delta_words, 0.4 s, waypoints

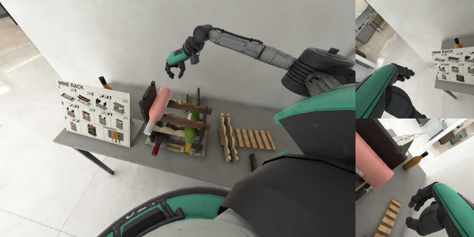R -4 354 551, 5 97 22, -99 1 16, 19, tips 15 30 125, 24 64 126, 6 64 125, -10 41 66, -21 39 60. L -531 89 184, 0 100 0, 45 0 -89, 96, tips 15 12 123, 21 -106 124, 4 -106 125, -13 -107 122, -28 -104 102. Base. Head -27 50. Camera 656, 1 78 62, 100 -1 0

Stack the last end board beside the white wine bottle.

R right 103 down 115 away 60 tipaway 1 ccw 3 tipleft 1 open 1t500500500i500500500m500500501r500500500l500500499 L right 0 B500500500 E501500
